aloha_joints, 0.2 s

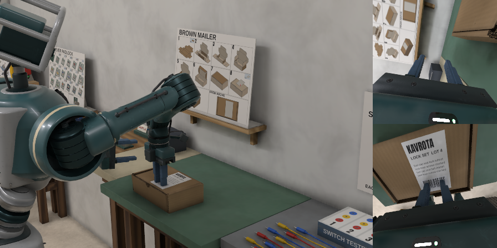R joints 107 8 -124 91 109 -60 76, 446 -13 75, 0 0 -100, -5 -100 0, 26. L joints 75 57 -123 128 -41 -71 27, 472 185 119, 98 -19 -11, -10 2 -99, 50. Torso joints 374. Base. Camera -481 -1338 768, 59 75 -30, 78 -62 -2
[1.311, 1.000, -2.140, 2.239, -0.714, -1.245, 0.477, 0.46, 1.865, 0.146, -2.160, 1.589, 1.896, -1.047, 1.320, 0.24, 0.374, 0.000, 0.000, 0.000]

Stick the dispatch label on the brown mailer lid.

[1.312, 1.001, -2.141, 2.241, -0.714, -1.246, 0.475, 0.46, 1.909, 0.178, -2.129, 1.619, 1.918, -1.088, 1.313, 0.28, 0.373, 0.000, 0.000, 0.000]
